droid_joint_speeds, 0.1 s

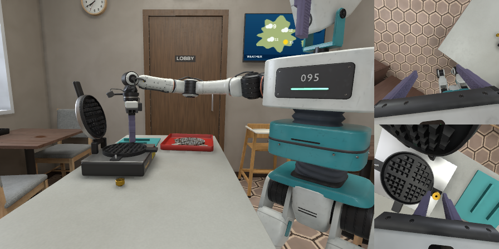R joints 75 82 -68 73 -94 97 -165, 405 -611 86, 0 1 -100, -41 -91 -1, 38. L joints 131 22 -96 63 -59 115 -134, 475 157 387, 0 0 -100, 0 -100 0, 128. Torso joints 335. Base. Camera 829 217 290, -67 -73 -15, -74 67 1

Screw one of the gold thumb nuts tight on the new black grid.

[0.00, 0.01, 0.00, 0.03, 0.01, 0.00, 0.01, 0.70, 0.00, 0.00, 0.00, 0.00, 0.00, 0.00, 0.00, 0.00, 0.000, 0.000, 0.000, 0.00]
